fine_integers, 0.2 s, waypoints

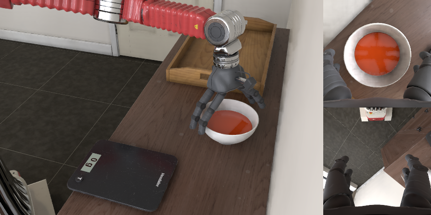R 544 7 274, 0 0 -100, 0 100 0, 126, tips 18 -74 147, 18 74 147, -18 74 147, -18 -74 147. L 503 733 59, 20 2 -98, 9 -100 0, 126, tips 18 97 131, 18 -97 132, -18 -97 132, -18 97 132. Camera 1051 297 618, -73 33 -60, 43 90 -3
54387,684,27405,8,-31401,1,12610,1842,-7381,14668,1842,7362,14674,-1842,7362,14674,-1842,-7363,14674,50304,73268,5945,-31163,-1377,-3165,12610,1842,9657,13065,1843,-9685,13215,-1842,-9685,13215,-1842,9689,13213

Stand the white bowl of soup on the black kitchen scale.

54370,673,27418,15,-31407,0,12610,1842,-7381,14668,1842,7362,14675,-1842,7362,14674,-1842,-7362,14674,50381,73305,5535,-31138,-1380,-3177,12610,1842,9557,13165,1842,-9585,13215,-1842,-9585,13215,-1842,9589,13213
